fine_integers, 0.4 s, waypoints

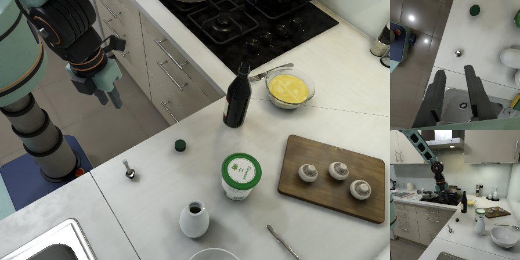R 208 -526 235, 12 -10 -99, 52 -84 15, 26. Camera 95 -973 794, 34 44 -83, 82 -58 3
20823,-52568,23546,28928,8324,1330,2626

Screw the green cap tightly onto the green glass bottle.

17221,-57769,8465,25625,14005,3004,2626
